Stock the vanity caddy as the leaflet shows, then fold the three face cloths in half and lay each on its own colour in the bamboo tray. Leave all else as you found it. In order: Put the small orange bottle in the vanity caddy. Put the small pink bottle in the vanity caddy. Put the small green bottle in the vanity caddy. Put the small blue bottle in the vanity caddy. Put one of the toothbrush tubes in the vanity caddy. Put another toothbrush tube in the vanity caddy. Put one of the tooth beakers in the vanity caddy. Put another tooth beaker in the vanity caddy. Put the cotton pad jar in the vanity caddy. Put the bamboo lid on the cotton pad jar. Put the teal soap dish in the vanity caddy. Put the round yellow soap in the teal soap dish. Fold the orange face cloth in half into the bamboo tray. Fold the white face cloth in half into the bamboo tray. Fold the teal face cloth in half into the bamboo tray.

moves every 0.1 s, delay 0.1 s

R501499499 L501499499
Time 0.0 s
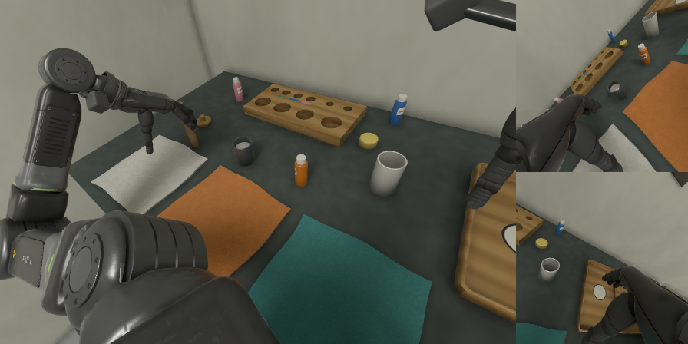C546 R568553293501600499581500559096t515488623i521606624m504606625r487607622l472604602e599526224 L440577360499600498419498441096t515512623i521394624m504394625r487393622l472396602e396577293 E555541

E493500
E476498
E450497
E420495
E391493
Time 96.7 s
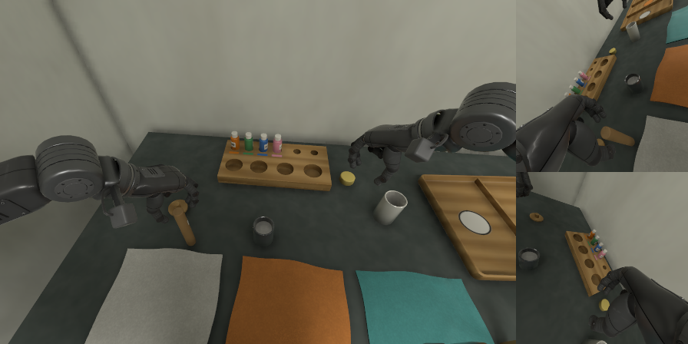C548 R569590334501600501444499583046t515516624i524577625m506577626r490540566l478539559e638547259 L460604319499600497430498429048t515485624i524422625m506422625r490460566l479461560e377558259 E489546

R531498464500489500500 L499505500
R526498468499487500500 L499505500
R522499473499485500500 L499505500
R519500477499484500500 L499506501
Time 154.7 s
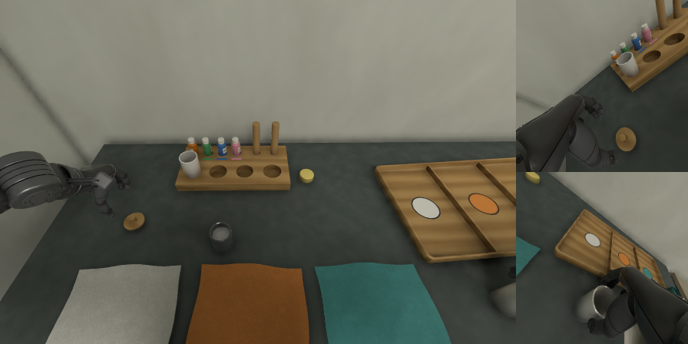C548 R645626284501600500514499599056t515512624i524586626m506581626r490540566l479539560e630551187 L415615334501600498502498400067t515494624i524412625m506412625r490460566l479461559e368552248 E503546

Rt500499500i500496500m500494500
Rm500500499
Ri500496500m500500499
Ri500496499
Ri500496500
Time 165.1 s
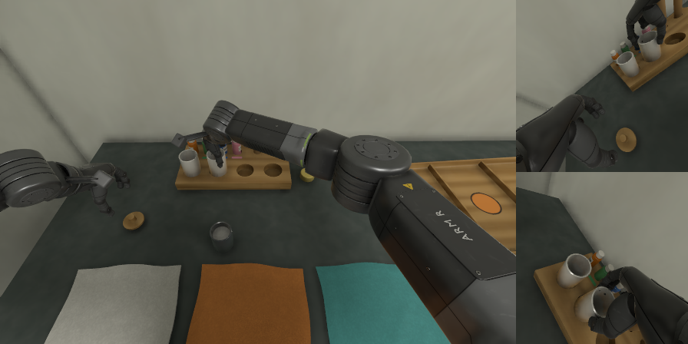C548 R472621377504600504455498589047t515514624i524577626m506577625r490543556l478541551e546563308 L415614334501600498502498400067t515494624i524412625m506412625r490460566l479461559e369552247 E503546

R501504498
R501503498
hold
hold
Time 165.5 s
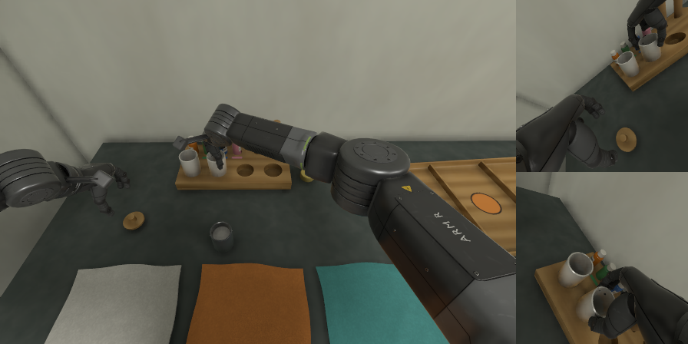C548 R472622377503600504455498590047t515514624i524577626m506577625r490543556l478541551e546564308 L415614334501600498502498400067t515494624i524412625m506412625r490460566l479461559e369552247 E503546

R501501499t502520497i499489498m500490497
Rt501507499i499496499m500496499
Rt500499500i500501500m500501500
Rt500499500i500501500m500501500
Rt500498500i500502500m500502500
Rt500498500i500502500m500502500
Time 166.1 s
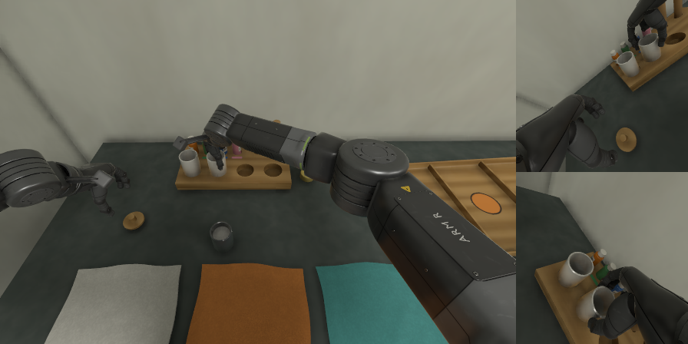C548 R472623377503600504455498590052t515512624i524579625m506579625r490543556l478541551e546565308 L415614334501600498502498400067t515494624i524412625m506412625r490460566l479461559e369552247 E503546

Rt500495500i500506500m500505500r500499501l500499501
Rt500493500i500509500m500509500r500500503
Ri500507500m500507500r500498506l500499504
Rt500497500r500499504l501499504
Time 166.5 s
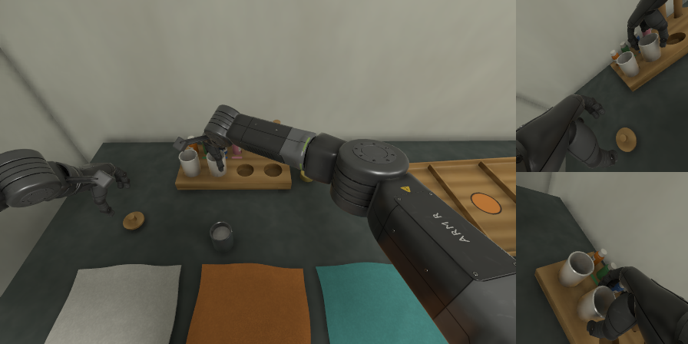C548 R472623377503600504455498590066t515506624i524587625m506587625r490542559l478540552e546565308 L415614334501600498502498400067t515494624i524412625m506412625r490460566l479461559e369552247 E503546

R501498499r500497504l501499506
Rr500498504
Rl500500504
Rl500500502
